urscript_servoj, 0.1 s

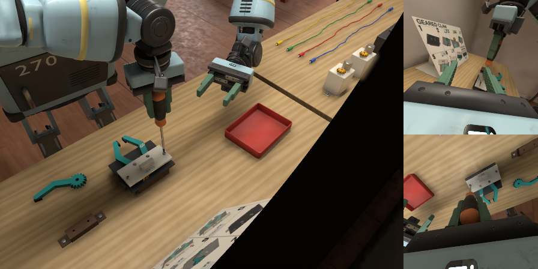R joints 143 -8 -105 91 -63 73 101, 375 121 212, 0 0 -100, -15 -99 0, 29. L joints -11 116 -13 124 -126 -57 12, 396 261 197, 42 -91 0, -91 -42 -1, 60. Torso joints 409. Base. Camera 838 -115 688, -53 42 -74, 60 80 2
servoj([2.4996, -0.1446, -1.8318, 1.5956, -1.0964, 1.2666, 1.7541]) # right
rq_move(188) # right
servoj([-0.1902, 2.0169, -0.2275, 2.1616, -2.1904, -0.9865, 0.2133]) # left
rq_move(115) # left
set_torso([0.409])
set_base([0.000, 0.000, 0.0000])

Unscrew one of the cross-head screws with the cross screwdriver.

rq_move(255) # right
